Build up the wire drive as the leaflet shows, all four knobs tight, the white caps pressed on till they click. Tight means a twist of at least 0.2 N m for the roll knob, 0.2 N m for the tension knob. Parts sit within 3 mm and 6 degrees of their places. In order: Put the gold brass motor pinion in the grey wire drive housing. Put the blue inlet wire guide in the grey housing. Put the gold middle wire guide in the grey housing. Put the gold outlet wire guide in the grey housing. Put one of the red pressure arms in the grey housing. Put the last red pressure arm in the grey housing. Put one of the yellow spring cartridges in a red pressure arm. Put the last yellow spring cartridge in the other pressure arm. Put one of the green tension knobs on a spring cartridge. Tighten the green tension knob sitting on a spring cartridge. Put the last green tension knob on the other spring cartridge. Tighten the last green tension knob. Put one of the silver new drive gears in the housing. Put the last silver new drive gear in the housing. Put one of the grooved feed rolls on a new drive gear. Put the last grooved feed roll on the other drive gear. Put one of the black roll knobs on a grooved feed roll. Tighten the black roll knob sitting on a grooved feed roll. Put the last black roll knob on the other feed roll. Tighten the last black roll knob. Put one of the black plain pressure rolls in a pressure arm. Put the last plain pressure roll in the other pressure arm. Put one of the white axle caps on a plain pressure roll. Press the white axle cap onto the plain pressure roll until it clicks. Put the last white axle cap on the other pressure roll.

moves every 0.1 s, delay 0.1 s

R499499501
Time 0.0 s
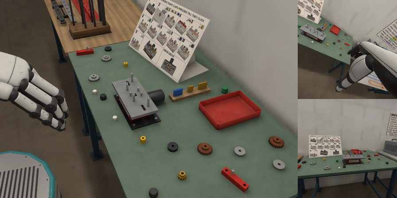C539 R434599358500600499598500521136t521485675i530648677m506649678r482650673l460647646e338522426

Ri499500500m500498500
Ri497500500m500473498r500485502l500497502
Ri494500500m501437479r501441491l502469509
Ri493500499m502423446r502417458l509424494
Rm503446440r503431425l510415454
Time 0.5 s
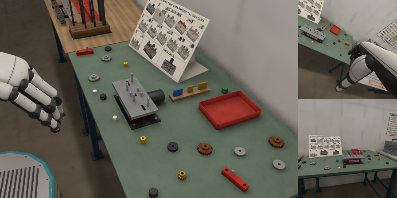C539 R434599358500600499598500521126t521485675i527648677m506615673r482625674l461637651e338522426

Rm502479458r502470436l506447436
Rl501487453
Rm500499491r501500492l500501479
Rm500500494r501500497
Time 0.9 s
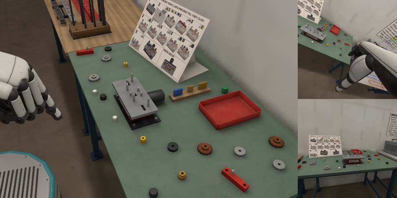C539 R434599358500600499598500521097t521484675i522643678m509562612r485557597l469554593e338521426

Rl501501496 B502498500
Rl501501498 B507492500
B515484500
B522477499
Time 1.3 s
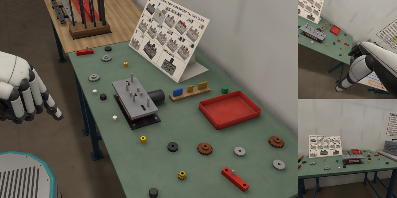C539 R435599358500600499598500521097t521484675i522643678m509562606r486557594l470555586e339521425

B528470499
B533464500
B538459500
B542456499
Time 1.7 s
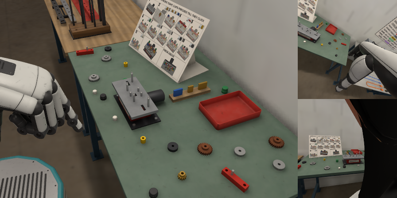C539 R449599348500600499598500521097t521484675i522643678m509562606r486557594l470556585e353521415

B544453499
B545452499
B545451499
B545452499
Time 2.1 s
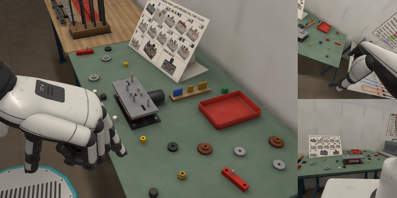C539 R472599331500600499598500521097t521484675i522643678m509562606r486557594l470556585e376521399

B542455499
B539458499
B535463499
B529469500
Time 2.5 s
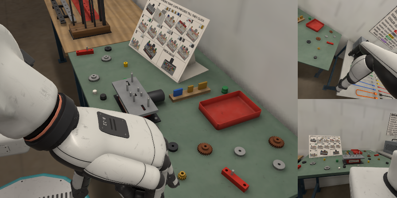C539 R495599315500600499598500521097t521484675i522643678m509562606r486557594l470556585e399522383

B523476500
B516483500
B508491500
hold
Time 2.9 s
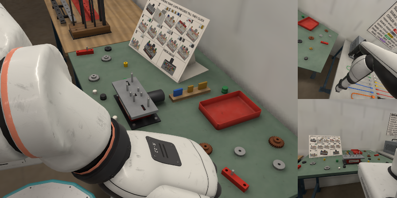C539 R507600307500600499598500521097t521484675i522643678m509562606r486557594l470556585e411521375

hold
hold
hold
hold
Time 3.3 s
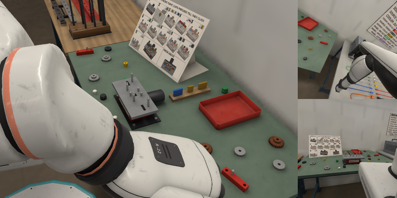C539 R507599306500600499598500521097t521484675i522643678m509562606r486557594l470556585e412521374

R499502501
R499507501e500508500
R499514501e500516500
R499519501e500520500
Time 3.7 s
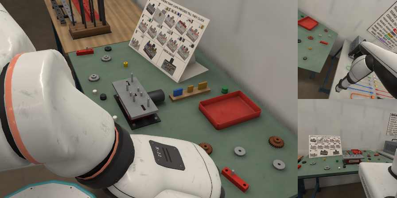C539 R507601306500600499598500521097t521484675i522643678m509562606r486557594l470556585e412523374

R500523501e500520500
R500524501e500520500
R499521501e500520500
R499518501e500520500
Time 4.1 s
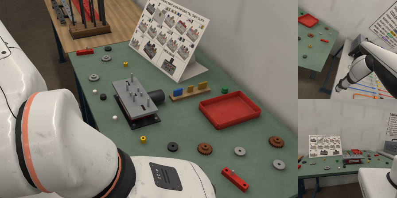C539 R508611306500600499598500521097t521484675i522643678m509562606r486557594l470556585e412532374

R499518501e500520500
R500518501e500520500
R500518501e500520500
R499519501e500521500
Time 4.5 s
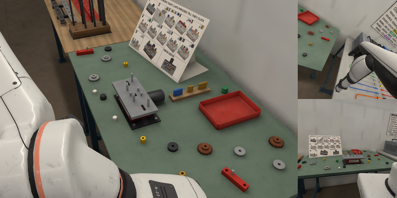C539 R508620306500600499598500521097t521484675i522643678m509562606r486557594l470556585e412540374

R499521501e500521500
R499520501e500521500
R500520501e500521500
R500520501e500521500
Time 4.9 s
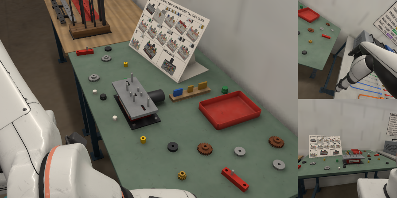C539 R507629306500600499598500521097t521484675i522643678m509562606r486557594l470556585e412550374

R499519501e500520500
R499516501e500520500
R499512501e500519501
R500506501
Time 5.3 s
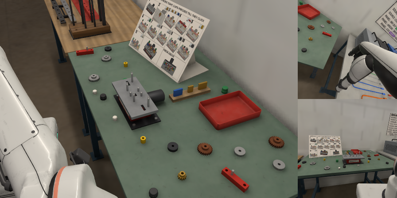C539 R507638306500600499598500521097t521484675i522643678m509562606r486557594l470556585e412559374

hold
R499499501
hold
hold
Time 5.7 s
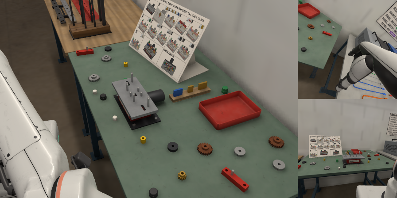C539 R508639306500600499598500521097t521484675i522643678m509562606r486557594l470556585e412561374

Ri500501500
R501501507t500506501i500496500
R503503515t500511501i500490500
R505505526t500514501i500488500
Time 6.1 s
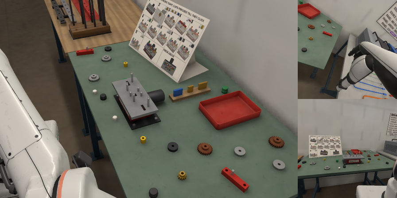C539 R508640308500600499598500521092t521488676i522640678m509562606r486557594l470556585e412561374

R507506536t500513500i500489499
R509508544t500513500i500488500
R509509548t500513500i500488500
R509509549t500513500i500487500
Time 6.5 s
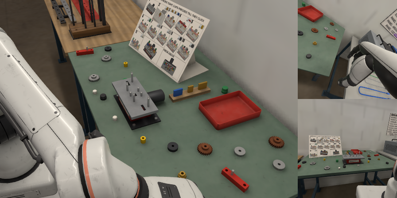C539 R512643324500600499598500520066t522506677i522624678m509562606r486557594l470556585e409558382

R510508550t500512500i500488500
R511509550t500510500i500488500
R510509548t500510500i500489500
R510509546t500510500i500495500
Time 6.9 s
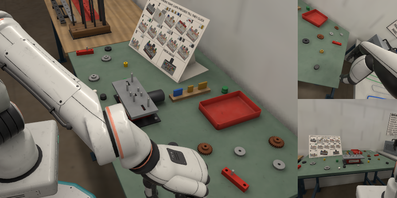C539 R517648346499600498598501520043t522520677i522608678m509562606r486557594l470556585e404556391

R511509546501499499500t500503500i499500500
R510510546t500505499i500492499m500500498r500500498l500500498
R510512547500498499500t500501500i500498500m500500499r499500500l500500499
R511517544500496499500t500503500i500497500
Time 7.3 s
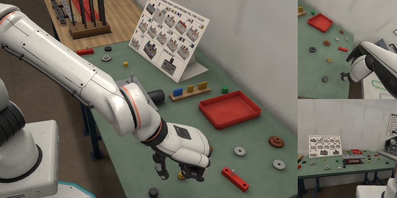C539 R522652366500600498598501521032t522528676i522601678m509562605r486557593l470556584e402555395

R511522541501493500500t501514498i501488498m500500498r500500498l500500498
R510524533501491500500t500501500i500501500m500500501r501500500l501500500
R509523524501491499500t499499501i499504501r500500501
R507519515501493499500
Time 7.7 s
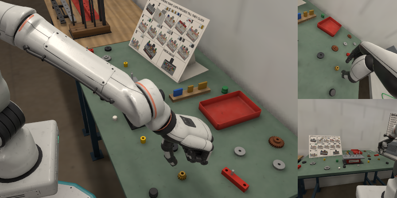C539 R527662382499600498595501532024t522534676i522597677m509562604r486557593l470556584e406556396

R504513508501495499500i499502500l500500501
R501505503501497499500
hold
hold
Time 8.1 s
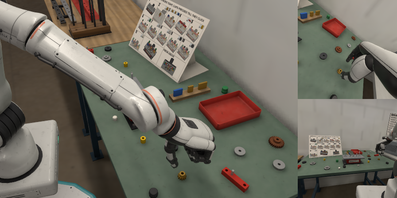C539 R529666386500600498592501538030t521531677i522602678m509562606r486557594l470555585e411557395

hold
hold
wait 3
R499503499t500503499i500499500
R499509499t501508499i501495500m500500498r500500498l500500499
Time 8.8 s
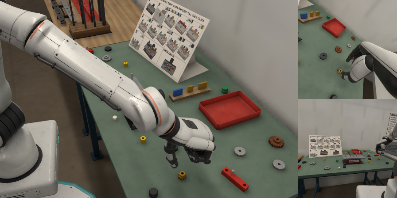C539 R528666386500600499592500538030t521531677i521602678m509562606r486557594l470555585e411557395

R498516499t500502500i500498500m500499500r500500499l501500500
R498520498t500503500i500497500m500499500
R498521498t500498500i499500500m500500501r500500501
R498520498t500498500
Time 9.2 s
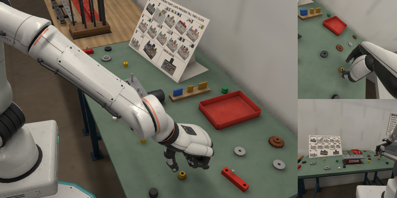C539 R528673385500600499592500538023t521535677i522599678m509561605r486557593l470555584e413558394

R497515499
R498508499
R498503500
R499501500
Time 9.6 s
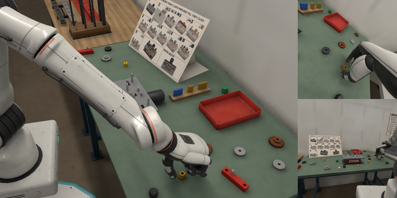C539 R528680385500600499592500538025t521534676i522599678m509561605r486557594l470555585e416558393

hold
hold
R499500500
R499501499
R499503499
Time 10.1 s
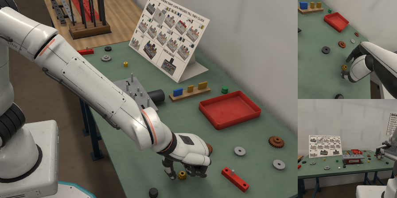C539 R527680385500600499592500538025t521534676i522599678m509561605r486557594l470555585e417559393

R499503499
R499503499
hold
R499500500
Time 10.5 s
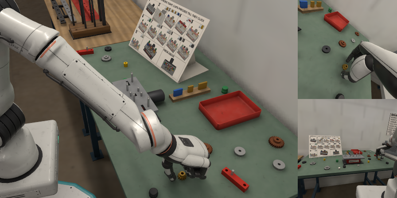C539 R527682384500600499593500538025t521534676i522599678m509561605r486557594l470555585e417559392

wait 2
Rt500503500i500497500
Rt500505500i500495500
hold
Rt500504500i500495500
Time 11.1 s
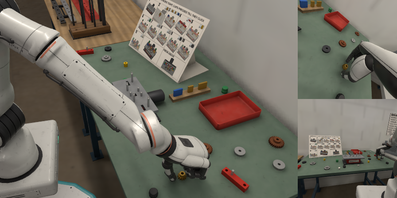C539 R527682384500600499593500538022t521536676i522597678m509561605r486557594l470555585e417559392

Rt500503500i500495500
Rt500503500i500495500
Rt500504500i500495500
Rt500504500i500494500
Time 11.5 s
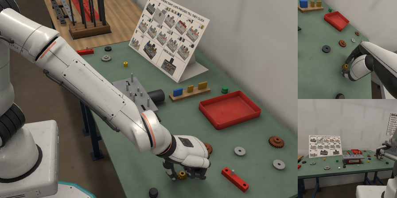C539 R527682384500600499593500538014t522541677i522591678m509561605r486557594l470555585e417559392

Rt499504500i500494500
Rt499500500i500499500
Rt500504499i500495498m500500499r500500499l500500499
Rt501509498i501491497m500500496r500500496l500500497
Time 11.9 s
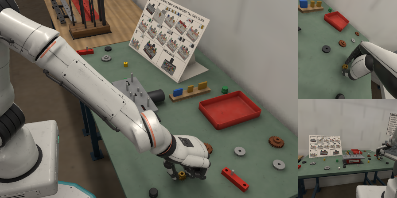C539 R527682384500600499593500538010t521543677i522587679m509562605r486557594l470555585e417559392

Rt502512496i502488496m500499495l501500496
Rt501506498i501495498m500500495r500500496l501501496
Ri500499500m500500495r500500496l501501496
Rt500504499i500498500m500500496r500501496
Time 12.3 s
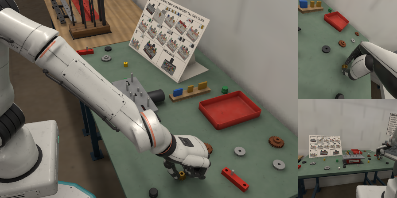C539 R527681384500600499593500538003t522547675i523582677m509561601r486557590l470556581e417559392

Rt500504500i500498500m500501496l500501498
hold
R499497500m500500499r499502499
R500492500
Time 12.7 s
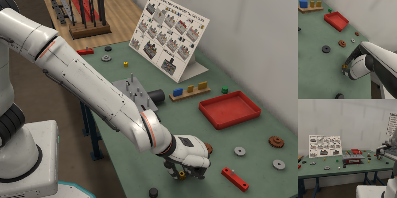C539 R527681384500600499593500538005t522547676i523583677m509563596r486557586l470557578e417559392

R500485500t501506498i501496499m500499501
R499478500t501507498i501494499m500500499
R498471502t501507498i501493498r500501498l500500499
R496467506t501507498i501492497m500501497r500501497l500501498
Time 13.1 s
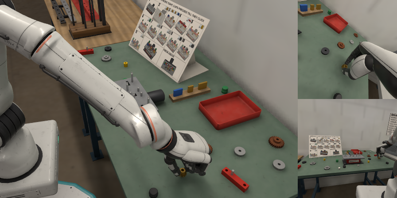C539 R527676384500600499592500538003t522548676i523583678m509562596r486559585l470557578e414558393

R493466513t501509498i501491497m500501497r500501497l500501497
R488468520t501510497i501491497m500501497r500501497
R484474529t501511497i501490497m500500497r500501497l501501498
R482481534
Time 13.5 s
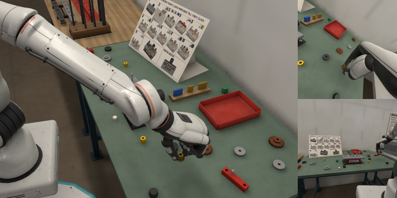C539 R524662390501600499593500538003t522548676i523582677m509564593r486560582l469559575e404555397

R481485538
R480486538m500500498r500501499l500500499
R479487537
R480487536
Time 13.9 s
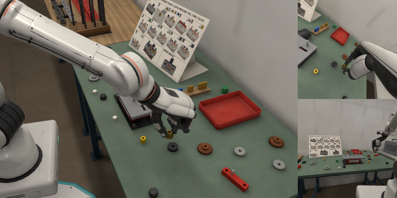C539 R516654406501600498593500538003t522549676i523582677m510564590r486561580l469559573e391554401

R480487536
R480487535
R480489535
R480490537
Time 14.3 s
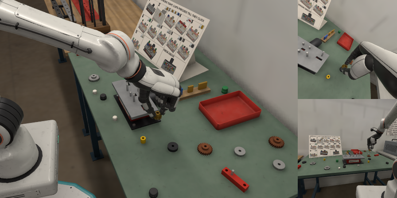C539 R508649421501600498593500538003t522549676i523582677m510564589r486561580l469559573e379555401

R480492537
R479494538
R478497538
R477500538
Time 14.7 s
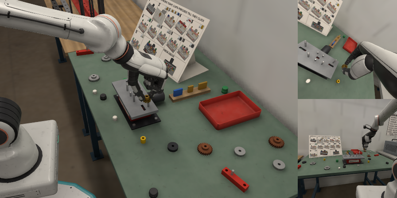C539 R499646438501600498593500538003t522549676i523582677m510564589r486561580l469559573e372556396

R478502538
R480502538
R482505534
R485508529
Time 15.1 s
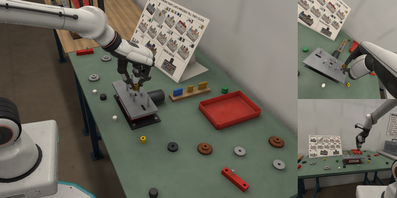C539 R490646455501600498593500538003t522549676i523582677m510564589r486561580l469559573e372557391

R489511522
R493512515
R496511509
R498507504
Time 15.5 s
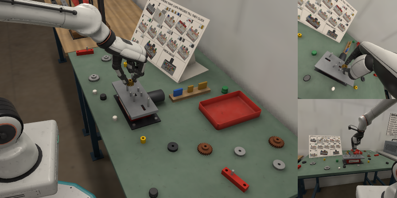C539 R485651465501600498593500538003t522549676i523582677m510564589r486561580l469559573e375556390

R500503501
hold
hold
hold
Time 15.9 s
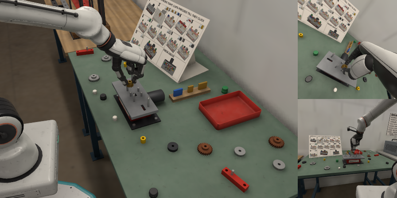C539 R485653467500600498593500538003t522549676i523582677m510564589r486561580l469559573e377556391

hold
hold
hold
R500500498
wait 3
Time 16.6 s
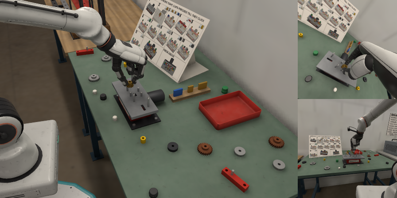C539 R485653466500600499593500538003t522549676i523582677m510564589r486561580l469559573e376556391

R500500499
R500501498
R500504496
R500505496
R501506496
R501507496
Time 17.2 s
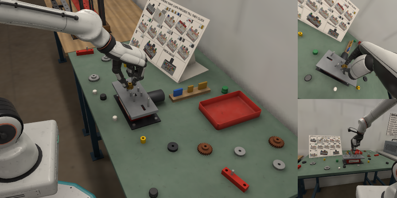C539 R485655465500600499593500538003t522549676i523582677m510564589r486561580l469559573e376556391

R501507497
R500506498
R500504499
R500502499
